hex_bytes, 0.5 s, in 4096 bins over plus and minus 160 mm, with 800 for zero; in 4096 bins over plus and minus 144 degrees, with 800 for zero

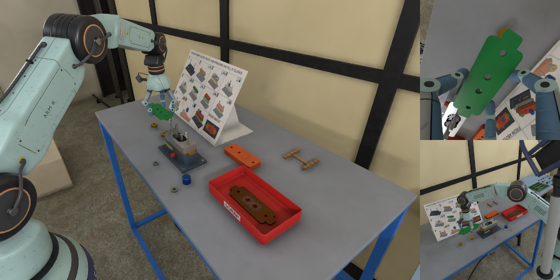R -207 453 955, -1 100 0, 83 0 56, 70, tips 0 -46 147, 35 21 147, -35 21 146. Base. Camera 568, -2 53 85, 100 4 0

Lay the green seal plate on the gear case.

2B37BB6697FB8057FB9E0800800800800800800800800800800800800
